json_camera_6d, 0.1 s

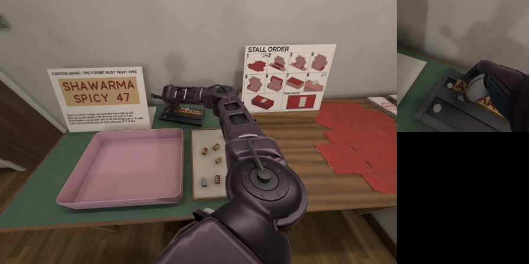R -161 -137 773, -26 58 77, 22 -74 63, 12, tips 13 23 104, 13 58 105, 5 38 53, -9 35 47, -18 35 43. Base. Head -49 49. Camera 524, 0 -66 -75
{"arm": {"position": [-0.161, -0.137, 0.773], "rotation": [-0.940, -0.336, -0.067, 0.220, -0.741, 0.634], "gripper": 0.012, "thumb": [0.013, 0.023, 0.104], "index": [0.013, 0.058, 0.105], "middle": [0.005, 0.038, 0.053], "ring": [-0.009, 0.035, 0.047], "little": [-0.018, 0.035, 0.043]}, "base": [0.000, 0.000, 0.000], "head": [-0.860, 0.849]}

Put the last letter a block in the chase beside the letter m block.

{"arm": {"position": [-0.156, -0.136, 0.774], "rotation": [-0.939, -0.338, -0.066, 0.220, -0.736, 0.641], "gripper": 0.000, "thumb": [0.014, 0.039, 0.099], "index": [0.015, 0.041, 0.100], "middle": [0.005, 0.038, 0.053], "ring": [-0.008, 0.035, 0.047], "little": [-0.018, 0.035, 0.043]}, "base": [0.000, 0.000, 0.000], "head": [-0.858, 0.849]}
